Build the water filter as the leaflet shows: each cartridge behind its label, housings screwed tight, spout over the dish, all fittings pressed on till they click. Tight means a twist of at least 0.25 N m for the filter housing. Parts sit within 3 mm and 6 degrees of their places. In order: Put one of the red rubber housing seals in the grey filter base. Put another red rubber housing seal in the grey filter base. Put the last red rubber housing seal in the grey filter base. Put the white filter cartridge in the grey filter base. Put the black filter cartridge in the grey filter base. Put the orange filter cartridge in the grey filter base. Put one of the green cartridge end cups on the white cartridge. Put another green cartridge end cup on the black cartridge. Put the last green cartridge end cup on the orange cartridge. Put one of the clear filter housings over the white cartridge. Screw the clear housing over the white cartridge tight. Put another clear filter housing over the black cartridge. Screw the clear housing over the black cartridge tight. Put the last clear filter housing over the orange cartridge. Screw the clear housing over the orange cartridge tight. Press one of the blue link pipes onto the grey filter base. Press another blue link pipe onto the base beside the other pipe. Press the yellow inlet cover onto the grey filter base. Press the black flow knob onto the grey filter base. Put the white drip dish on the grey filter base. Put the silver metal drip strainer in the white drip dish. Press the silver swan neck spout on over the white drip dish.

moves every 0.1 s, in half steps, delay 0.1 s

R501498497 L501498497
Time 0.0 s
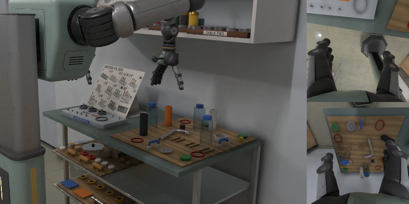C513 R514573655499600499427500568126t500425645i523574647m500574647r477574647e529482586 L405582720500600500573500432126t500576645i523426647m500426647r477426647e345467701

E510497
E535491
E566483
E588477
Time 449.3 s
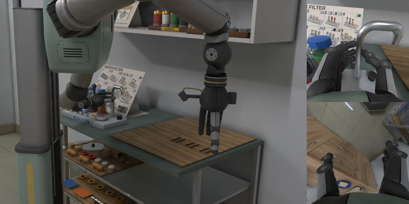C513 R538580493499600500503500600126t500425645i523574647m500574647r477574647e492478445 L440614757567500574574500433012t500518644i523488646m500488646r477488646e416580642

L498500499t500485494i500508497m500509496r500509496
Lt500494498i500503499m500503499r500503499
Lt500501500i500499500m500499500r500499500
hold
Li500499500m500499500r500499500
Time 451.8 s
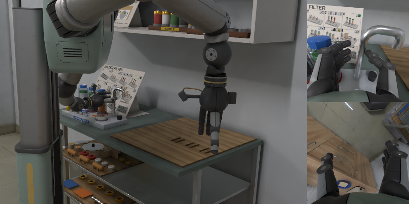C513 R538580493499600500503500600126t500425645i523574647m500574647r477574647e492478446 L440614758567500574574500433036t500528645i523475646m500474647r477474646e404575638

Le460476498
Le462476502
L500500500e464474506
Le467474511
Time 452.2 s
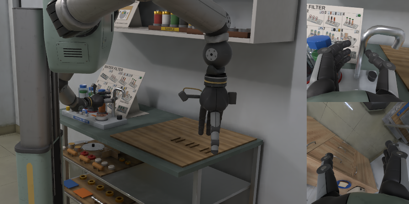C513 R538580493499600500503500600126t500425645i523574647m500574647r477574647e492478446 L440615757567501574574500433036t500528645i523475646m500474647r477474646e395570637

Le468472514
Le471474519
Le474474523
hold
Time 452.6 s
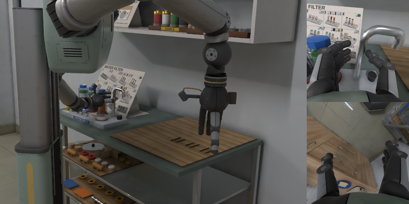C513 R538580493499600500503500600126t500425645i523574647m500574647r477574647e492478446 L440615757567501574574500433036t500528645i523475646m500474647r477474646e388564640

Le493492510
hold
hold
hold
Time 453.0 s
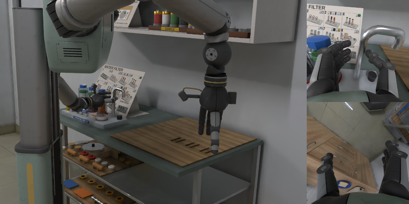C513 R538580493499600500503500600126t500425645i523574647m500574647r477574647e492478446 L440615757567501574574500433036t500528645i523475646m500474647r477474646e385561643

L483498483t500501500i500498500m500499500r500499500
L470500466
L476504455499500502500
L499510450498502506500
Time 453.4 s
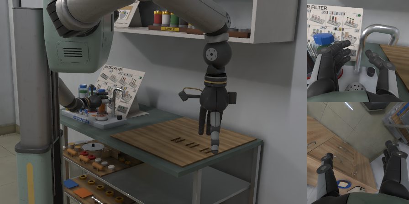C513 R538580493499600500503500600126t500425645i523574647m500574647r477574647e492478446 L436615753567501574574500433037t500528645i523473646m500474647r477474646e384560639

L530520448498502513500
L562530446495502516500
L590534447495502521500
L610534451494502523500e507508490
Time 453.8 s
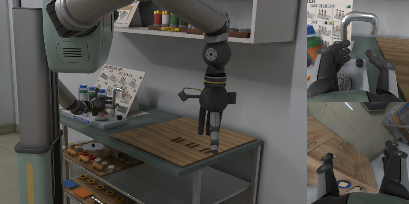C513 R538580493499600500503500600126t500425645i523574647m500574647r477574647e492478446 L446620741567510573573506432038t500529645i523473646m500473647r477473646e382559632

L622530458494502523500
L624524462496502522500
L627520464496502522500
L628516467494502523500
